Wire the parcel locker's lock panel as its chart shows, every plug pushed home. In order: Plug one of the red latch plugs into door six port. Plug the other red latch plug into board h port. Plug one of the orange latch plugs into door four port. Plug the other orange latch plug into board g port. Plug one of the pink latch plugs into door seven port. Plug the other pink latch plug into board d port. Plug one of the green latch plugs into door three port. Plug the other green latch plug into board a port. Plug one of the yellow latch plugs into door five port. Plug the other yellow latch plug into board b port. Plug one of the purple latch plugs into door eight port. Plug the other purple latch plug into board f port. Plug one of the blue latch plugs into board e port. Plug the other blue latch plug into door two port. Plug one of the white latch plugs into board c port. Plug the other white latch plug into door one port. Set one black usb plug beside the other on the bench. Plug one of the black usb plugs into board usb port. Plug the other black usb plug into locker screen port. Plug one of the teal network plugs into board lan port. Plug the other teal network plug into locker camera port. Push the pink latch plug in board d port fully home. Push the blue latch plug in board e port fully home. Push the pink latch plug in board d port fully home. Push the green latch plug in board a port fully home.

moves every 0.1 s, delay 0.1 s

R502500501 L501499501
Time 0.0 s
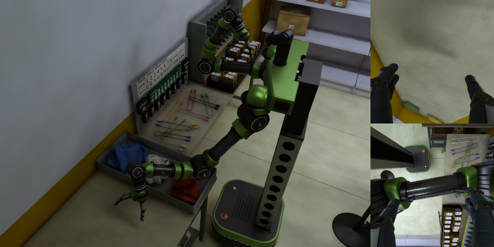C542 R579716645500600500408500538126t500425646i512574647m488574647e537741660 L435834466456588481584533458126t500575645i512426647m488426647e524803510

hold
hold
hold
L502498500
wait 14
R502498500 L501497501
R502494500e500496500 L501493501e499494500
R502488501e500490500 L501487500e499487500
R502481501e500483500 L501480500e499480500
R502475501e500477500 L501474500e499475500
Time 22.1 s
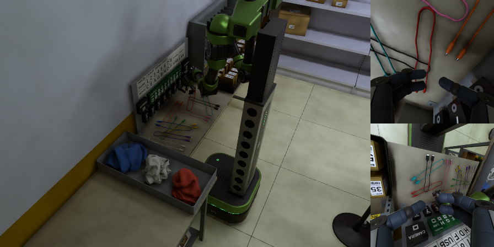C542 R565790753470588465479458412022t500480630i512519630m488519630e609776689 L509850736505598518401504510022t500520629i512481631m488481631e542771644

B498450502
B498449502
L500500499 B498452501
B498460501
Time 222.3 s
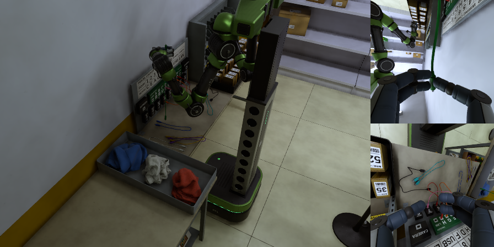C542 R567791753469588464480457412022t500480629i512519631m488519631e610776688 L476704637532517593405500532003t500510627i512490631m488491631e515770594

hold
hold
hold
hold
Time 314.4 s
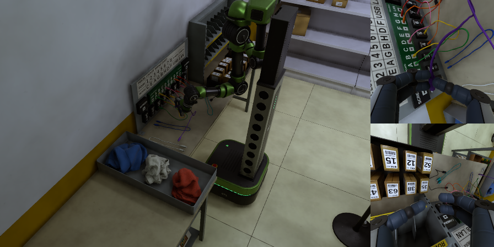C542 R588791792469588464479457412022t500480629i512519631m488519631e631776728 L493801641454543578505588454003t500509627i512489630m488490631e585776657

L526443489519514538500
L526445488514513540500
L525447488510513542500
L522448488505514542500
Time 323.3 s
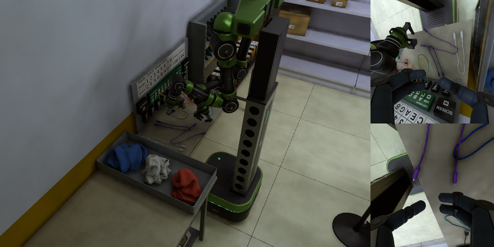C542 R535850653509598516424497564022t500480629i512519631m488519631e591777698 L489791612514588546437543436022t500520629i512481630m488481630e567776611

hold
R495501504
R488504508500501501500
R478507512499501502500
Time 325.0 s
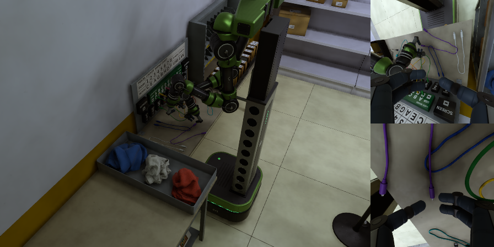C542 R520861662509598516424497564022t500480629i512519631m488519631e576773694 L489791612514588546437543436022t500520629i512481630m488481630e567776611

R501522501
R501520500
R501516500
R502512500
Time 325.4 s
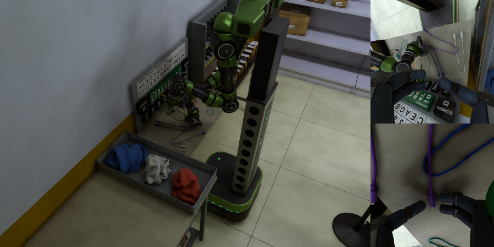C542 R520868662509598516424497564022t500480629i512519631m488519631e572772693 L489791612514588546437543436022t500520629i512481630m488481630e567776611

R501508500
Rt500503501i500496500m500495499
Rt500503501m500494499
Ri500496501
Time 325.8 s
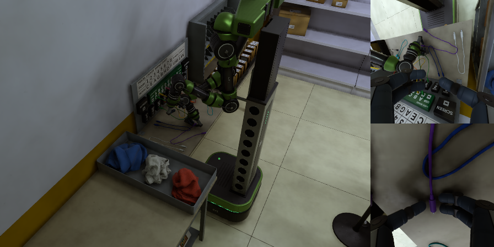C542 R520869661508599515423497564017t500483628i512517630m488516631e572771692 L490791612513588546437543436022t500520629i512481630m488481630e567776611

Rt500503502i500496501m500495500
Rt500503502i500496501m500495500
Ri500496501m500495500
Rt500503502i500496501m500495500
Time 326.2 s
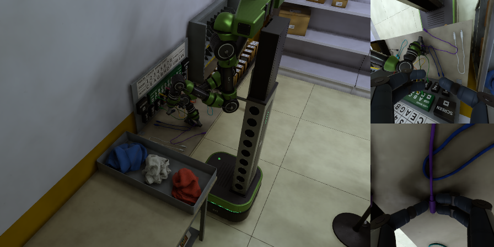C542 R520869661508599515424497564009t500486628i512513629m488512631e572771692 L490791612513588546437543436022t500520629i512481630m488481630e567776611

Rt500498502i500496501m500500499
Rt500501500i500499500m500498499
Rt500505497i500497498m500495497
Rt500510495i500494497m500492496
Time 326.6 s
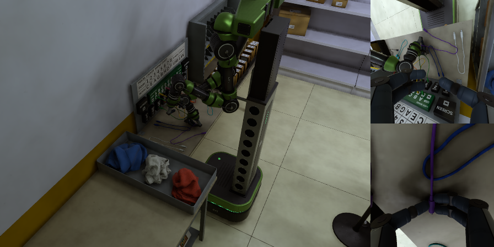C542 R520869661508599515424497564006t500487627i512511629m488510630e572771692 L490791612513588546437543436022t500520629i512481630m488481630e567776611

Rt500510495m500492496
Ri500494498m500492496
R501501501
R501500500
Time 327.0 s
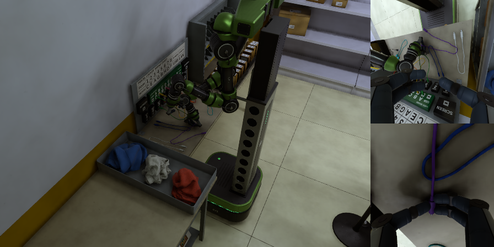C542 R520870661508599515424496564004t500489626i512511628m488509630e572771692 L490791612513588546437543436022t500520629i512481630m488481630e567776611

R500498500i500493498
R500496500500501500500
R501493500
R501491501t500505498i500495498m500493497
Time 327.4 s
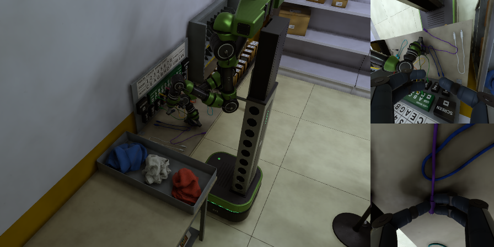C542 R520869661508598515424496565004t500489627i512511630m488509630e572772692 L489791612514588546437543436022t500520629i512481630m488481630e567776611

R501492500
hold
Rt500506497
hold
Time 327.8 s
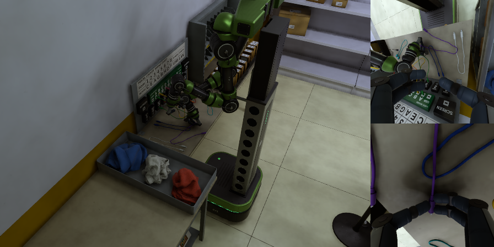C542 R520867661508598515424496565004t500489627i512511630m488509631e573772693 L489791612514588546437543436022t500520629i512481630m488481630e567776611

hold
R499490501
R496480502500499501500
R493471503498498506500
R492465503496496513500
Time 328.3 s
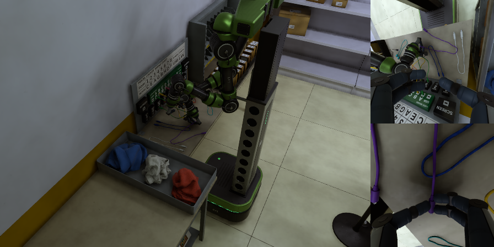C542 R518862662507599515424495564004t500489627i512511630m488509631e575773694 L489791612514588546437543436022t500520629i512481630m488481630e567776611

R492458503493492523500t500507497i500494497m500493496
R493453503492488531500t500508496i500493496m500492495
R494448501492483536500t500509495i500492496m500491495
R494445499494479538500t500509494m500490494
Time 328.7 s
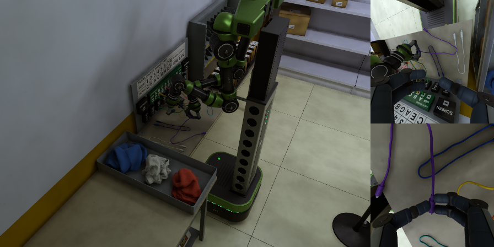C542 R514848662476597505421477556003t500489627i512511630m488509631e593777701 L490791612514588546437543436022t500520629i512481630m488481630e567776611

R493445498497475538500
R492446497500473537500t500509495i500491495
R492448495503472536500
R492449495506471535500
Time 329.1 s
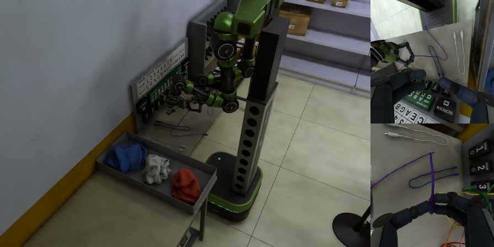C542 R511830661439579491424445534003t500490627i512511630m488509631e610778708 L490791613514588546437543436022t500520629i512481630m488481630e567776611

R493450494508470533500
R493452493511470532500
R493454492513470531500t500506498i500494497m500493496
R494455490515471531500t500505498
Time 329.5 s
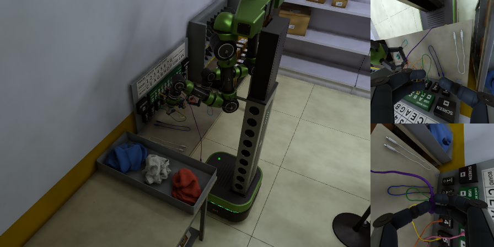C542 R507813658421555473443418503003t500490627i512511630m488509631e618777713 L490791613513588546437543436022t500520629i512481630m488481630e567776611

R494456487517471530500
R494457485518471530500t500506497
R494459482520471529500
R496461479521472528500
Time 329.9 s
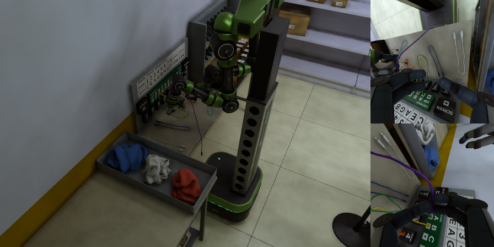C542 R505797652418532452482407468003t500490627i512511631m488509631e622776715 L490791613513588546437543436022t500520629i512481630m488481630e567776611

R496462477523473528500
R497463475523474528500
R498461475524475528500
R499460476525476529500
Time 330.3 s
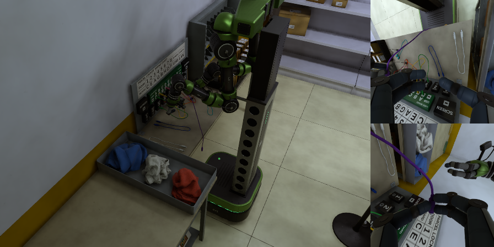C542 R504784644427523436524420445003t500490627i512511631m488509631e620776715 L490791613513588546437543436022t500520629i512481630m488481630e567776611

R500456479526478530500
R501453482526480531500
R503448485527482531500
R505445487527484532500
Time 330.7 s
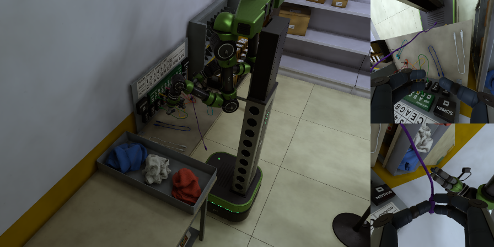C542 R504771638435520427557449436003t500490627i512511631m488509631e618776715 L490791613513588546437543436022t500520629i512481630m488481630e567776611

R506443490525487531500
R506444492522489529500
R506450494517493524500
R505459496512495519500
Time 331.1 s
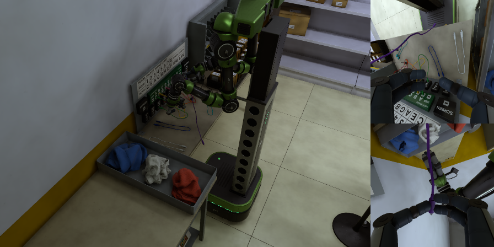C542 R506753635439519423576488436003t500490627i512511631m488509631e615777714 L490791613513588546437543436022t500520629i512481630m488481630e567776611

R504474497506497512500
hold
hold
R501498500500500501500
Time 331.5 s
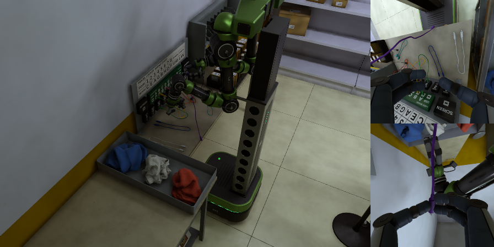C542 R506746634439517423578500438003t500490627i512511631m488509631e614777714 L490791613513588546437543436022t500520629i512481630m488481630e567776611

hold
hold
hold
hold
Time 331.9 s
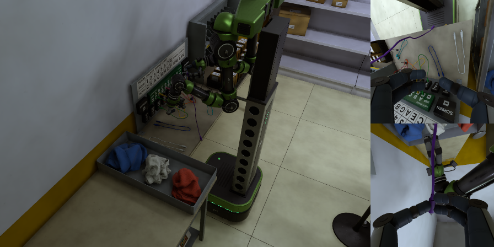C542 R506746634439517423578500438003t500490627i512511631m488509631e614777714 L490791613513588546437543436022t500520629i512481630m488481630e567776611

hold
R508494500
R517489501
R528484501501500499500
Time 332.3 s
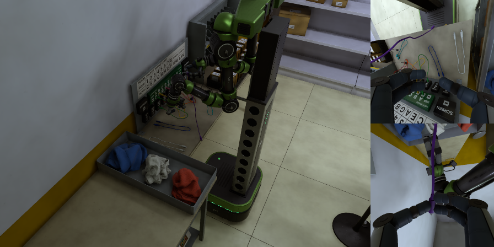C542 R508745634439517423578500438003t500490627i512511631m488509631e615777714 L490791612513588546437543436022t500520629i512481630m488481630e567776611

R536488503502500498500
R536509510506500494500
R533535519510500490500
R527552530513502488500
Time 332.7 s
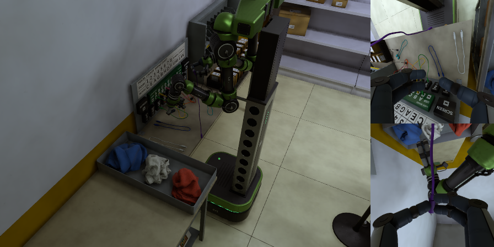C542 R519747637439525424578499437003t500490627i512511631m488509631e620775721 L490791612513588546437543436022t500520629i512481630m488481630e567776611

R523559538514503486500
R522559544514505486500
R523558547514506485500
R526556550514507485500t500507496i500493496m500492495
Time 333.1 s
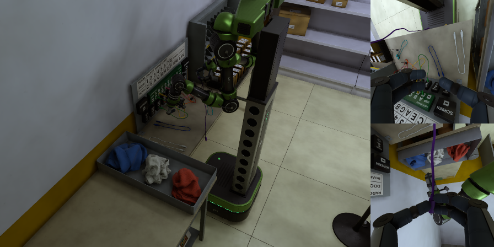C542 R527769653442548434574497433003t500490627i512511631m488509631e632770731 L490791613513588546437543436022t500520629i512481630m488481630e567776611

R528553551514508485500
R531550552514508484500t500506497m500493496
R533547554514509484500m500492495
R531542557513511483500t500507496i500492496m500491495
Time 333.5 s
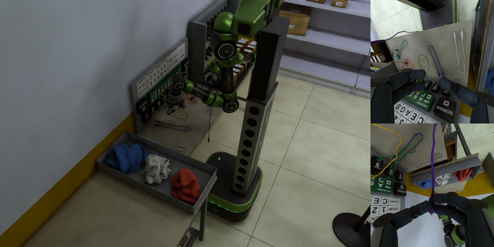C542 R536784668446565446568495427003t500490627i512511631m488509631e645762737 L490791613513588546437543436022t500520629i512481630m488481630e567776611

R527537561512515483500t500509495i500491495m500490494
R519529566511520484500
R514523570509525485500
R514518573507530485500t500509495
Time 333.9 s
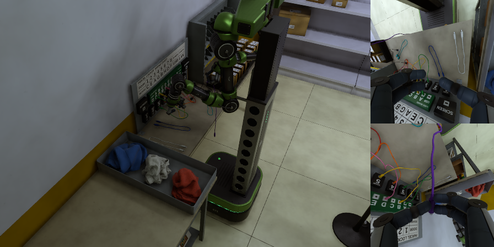C542 R543795690450580465551494414003t500490627i512511631m488509631e658757730 L490791613513588545437543436022t500520629i512481630m488481630e567776611

R519516573506532485500
R526514571504534484500
R531512569502534485500
R522504567501534489500
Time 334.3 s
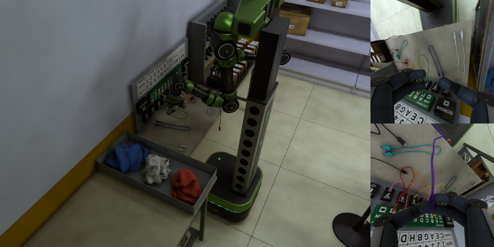C542 R551801714456589487515492401003t500490627i512511631m488509631e664756707 L490791613513588546437543436022t500520629i512481630m488481630e567776611

R507495566500533494500
R487488564501529499500
R471488563501523501500
R462501562500518499500
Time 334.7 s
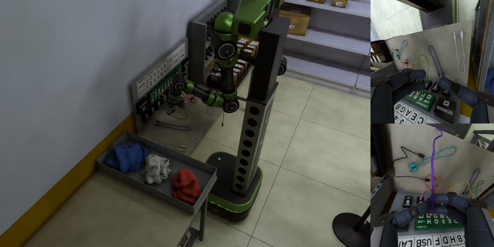C542 R548798738458591502479492403003t500490627i512511631m488509631e649765688 L490791612513588546437543436022t500520629i512481630m488481630e567776611

R457516561498514496500
R453524559497510494500
R448526555496507492500
R447531546494503490500
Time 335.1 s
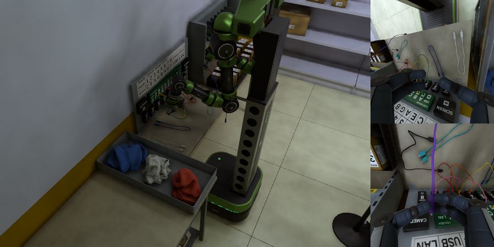C542 R535805754463593503469490406003t500490627i512511631m488509631e621776695 L490791613513588546437543436022t500520629i512481630m488481630e567776611

R449539537492501487500
R461552525491499484500
R474564515491499484500
R487572507493499488500
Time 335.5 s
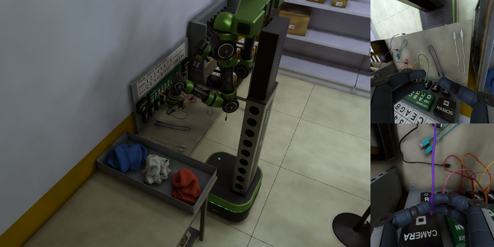C542 R521821764479598493467486407003t500490627i512511631m488509631e600778707 L489791613513588545437543436022t500520629i512481630m488481630e567776611

R493574503
R492568504
R488557507
R483540510
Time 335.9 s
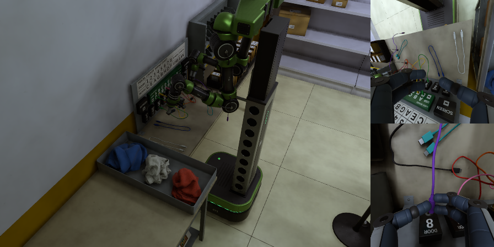C542 R517846767485598489466485407003t500490627i512511631m488509631e593777711 L490791613513588546437543436022t500520629i512481630m488481630e567776611

R480524511
R484511508
R492504504
Rt500506497i500494496m500492495
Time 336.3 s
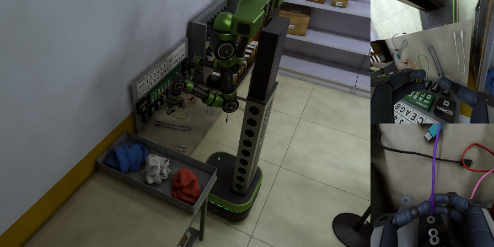C542 R512851769485598490466485407003t500490627i512511631m488509631e587776715 L489791613514588545437543436022t500520629i512481630m488481630e567776611

hold
hold
hold
hold
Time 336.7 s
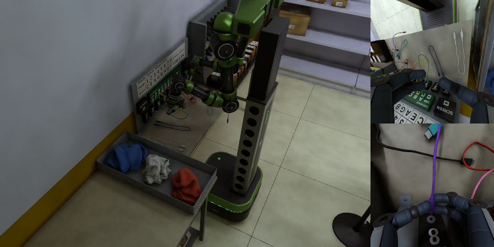C542 R512851769484598490466485407003t500490627i512511631m488509631e587776715 L490791613513588546437543436022t500520629i512481630m488481630e567776611

hold
hold
hold
hold
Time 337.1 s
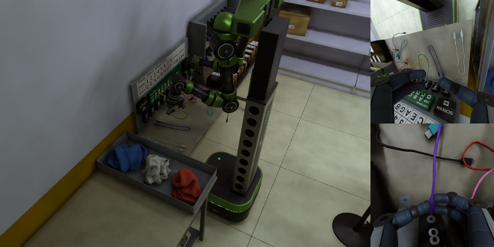C542 R512851769484598490466485407003t500490627i512511631m488509631e587776715 L490791613513588545437543436022t500520629i512481630m488481630e567776611

hold
R498500500
R496500501
R495499502
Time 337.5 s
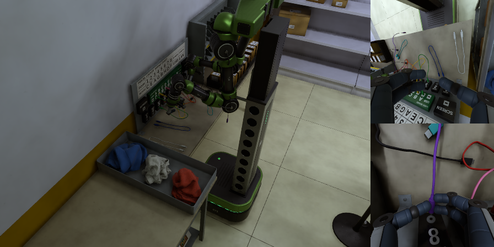C542 R511851769484598490466485407003t500490627i512511631m488509631e587776715 L490791613513588546437543436022t500520629i512481630m488481630e567776611

R495499502
R495499503
R495499503
R495499503
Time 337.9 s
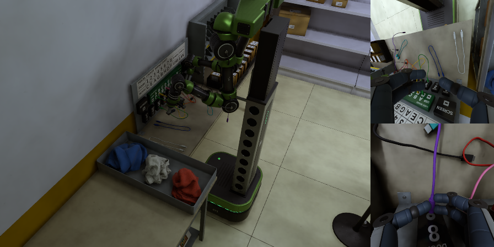C542 R509851770484598490466485407003t500490627i512511631m488509631e585775716 L490791613513588546437543436022t500520629i512481630m488481630e567776611

R494499503
R494499504
R492499504i500493496
R491499505500500500500t500508496i500492496m500491495
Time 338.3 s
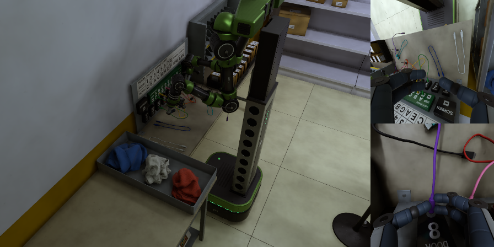C542 R508851771485598490466485407003t500490627i512511631m488509631e583775717 L490791613513588546437543436022t500520629i512481630m488481630e567776611

R490499506t500509495i500491495m500490494
R490499506501500502500
R491499505502500503500i500490494
hold
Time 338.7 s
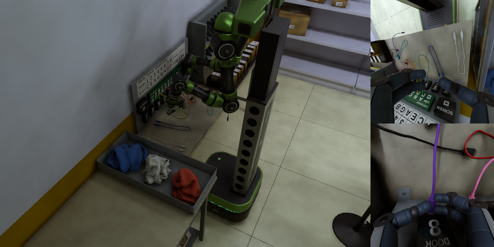C542 R507851772484598490466485407003t500490627i512511631m488509631e582774718 L490791612513588546437543436022t500520629i512481630m488481630e567776611

R496499502
R500499500
R503499498
hold
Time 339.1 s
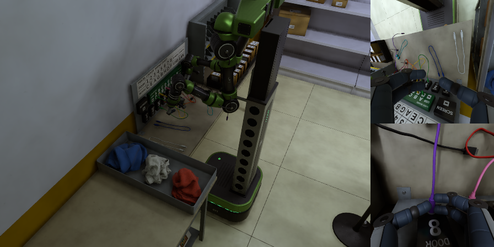C542 R507851772483598491466486407003t500490627i512511631m488509631e583775717 L490791613513588546437543436022t500520629i512481630m488481630e567776611

R501499499
hold
hold
hold
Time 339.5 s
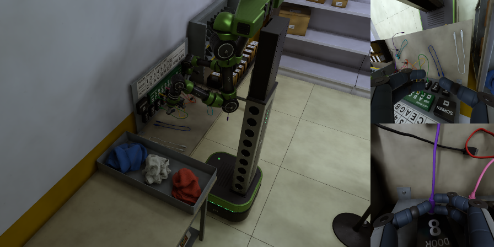C542 R507851772483598491466486407003t500490627i512511631m488509631e583775717 L490791613513588545437543436022t500520629i512481630m488481630e567776611

Ri500491495
Rt500506497i500493496m500492495
hold
hold
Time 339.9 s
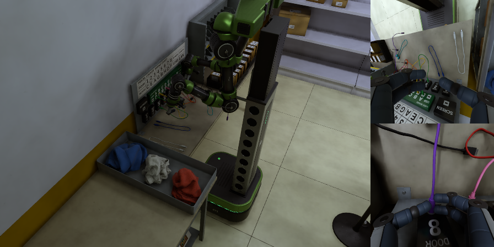C542 R507851772483598491466486407003t500490627i512511631m488509632e583775717 L490791613513588545437543436022t500520629i512481630m488481630e567776611

hold
hold
hold
hold
